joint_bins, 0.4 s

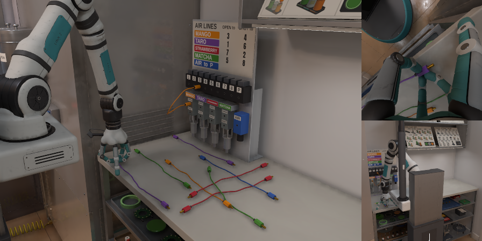R joints -30 35 129 -1 16 35, 397 191 15, 0 -1 -100, 100 -7 0, 11, tips 0 -13 131, 100 -32 139, 7 12 132, -7 12 132, -101 -33 139. Torso joints 764. Base. Camera -84 -932 594, 55 77 -32, 81 -58 0

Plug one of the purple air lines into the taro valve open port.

138 118 136 129 130 144 1 128 128 128 123 130 131 129 127 128 128 127 128 129 128 129 128 128 128 128
